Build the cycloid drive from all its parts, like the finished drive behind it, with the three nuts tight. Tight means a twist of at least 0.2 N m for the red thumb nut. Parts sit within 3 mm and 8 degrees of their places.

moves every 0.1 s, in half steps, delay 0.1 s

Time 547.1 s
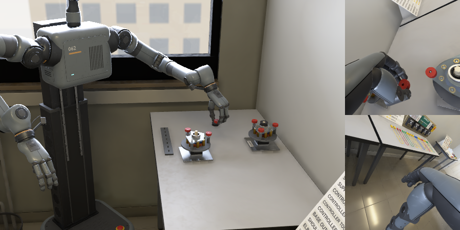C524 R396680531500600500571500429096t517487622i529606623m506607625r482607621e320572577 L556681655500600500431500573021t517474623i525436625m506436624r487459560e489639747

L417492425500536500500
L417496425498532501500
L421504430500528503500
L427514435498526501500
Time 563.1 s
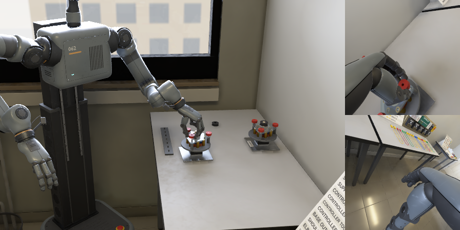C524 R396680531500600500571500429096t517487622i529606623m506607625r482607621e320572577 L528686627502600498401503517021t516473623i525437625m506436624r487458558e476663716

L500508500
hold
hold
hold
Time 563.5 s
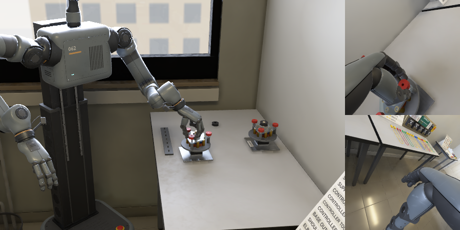C524 R396680531500600500571500429096t517487622i529606623m506607625r482607621e320572577 L528688627502600498401503516021t516473623i525437625m506436624r487458558e476663716

L500502500499500498500
L500506500
L501510502499500498500
L501514502
L500500500
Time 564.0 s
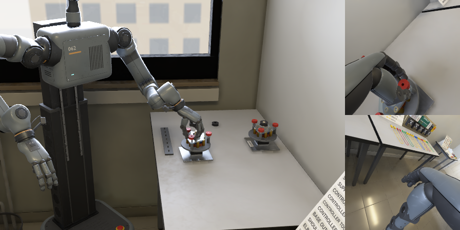C524 R396679531500600500571500429096t517487622i529606623m506607625r482607621e320572577 L528688627503600497401504517020t516474623i525437625m506436624r487458558e476663717

hold
hold
hold
hold
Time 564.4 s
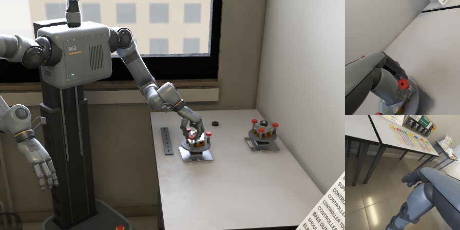C524 R396680531500600500571500429096t517487622i529606623m506607625r482607621e320572577 L528688627503600497401504517020t517473623i525437625m506436624r487458558e475663717

hold
L501500502498500501500
L502500503497500502500
L502498503494500505500
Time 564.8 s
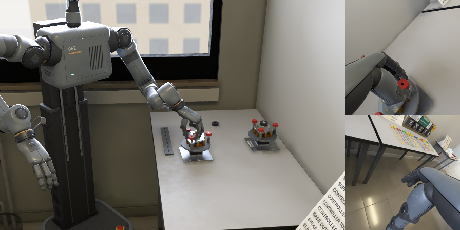C524 R396680531500600500571500429096t517487622i529606623m506607625r482607621e320572577 L528688627503600497401504516020t517473623i525437625m506436624r487458558e475663717

L502498503490500507500
L502498503489500509500
L502498503489500509500
L502498503492500506500
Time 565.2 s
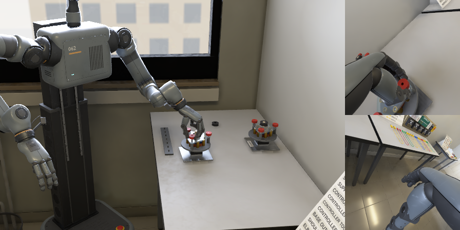C524 R396679531500600500571500429096t517487622i529606623m506607625r482607621e320572577 L528688628498600491401500516020t517473623i525438625m506436624r487458558e474663719

L501500502495500504500
hold
L500500500
hold
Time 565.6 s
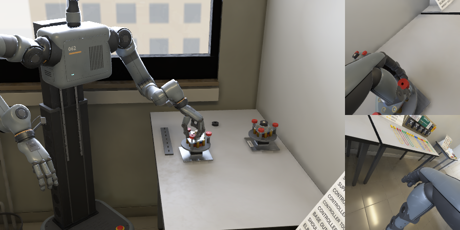C524 R396680531500600500571500429096t517487622i529606623m506607625r482607621e320572577 L529688628495599486401498516019t517473623i525438625m506436624r487458558e473664720

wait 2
L500502500
hold
L498502501
L498504501t500495499i500502499
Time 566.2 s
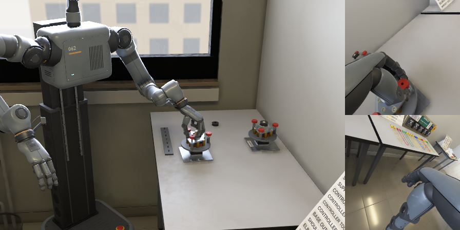C524 R396680531500600500571500429096t517487622i529606623m506607625r482607621e320572577 L529688628495599487401498516019t517473623i525439625m506435624r487458558e473664720

Lt500496500r500500501
L500504500
Lr500500502
L500504500
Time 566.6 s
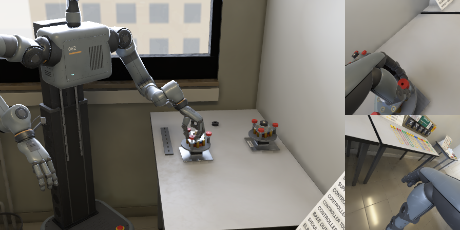C524 R396680531500600500571500429096t517487622i529606623m506607625r482607621e320572577 L528689628495599486401498516020t516473624i525439624m506435624r487458559e473664720

L500504500
hold
hold
hold
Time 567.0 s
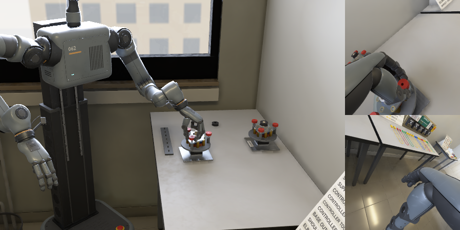C524 R396680531500600500571500429096t517487622i529606623m506607625r482607621e320572577 L528690628495599486401498516020t516473624i525438624m506436624r487458560e473664720

L500502500
Lt500496499i500502500m500502500
Lt500499500i500501500m500501500
Lt500501500i500500499m500499500
